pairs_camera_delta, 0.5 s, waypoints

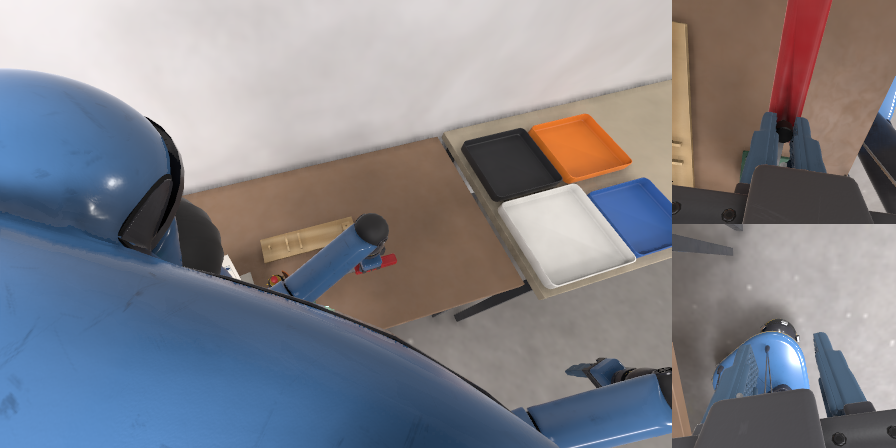R 552 354 652, 9 41 91, 48 78 -40, 50. L 78 114 843, 0 45 89, 29 85 -43, 14. Base. Camera 1746, 0 -45 -89

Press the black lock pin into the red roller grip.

R: position x=+0 y=+0 z=+0 | L: position x=+0 y=+5 z=+10 rotation rx=+0.1 ry=+0.1 rz=-0.1 grip=-14 | base forward=+0 left=+0 turn_left=+0.0
